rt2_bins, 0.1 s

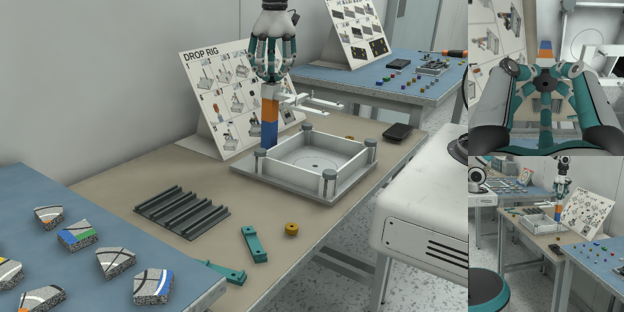R 583 -206 227, 0 0 -100, -60 80 0, 32, tips 0 -25 146, 22 -8 146, 13 19 146, -14 19 147, -23 -7 146. Base. Camera 36 642 471, 56 -71 -42, -79 -62 0

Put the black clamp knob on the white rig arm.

0 129 129 128 128 128 104 227 128 127 128 129 129 129 128 129 129 127 129 129 127 128 129 128 128 128
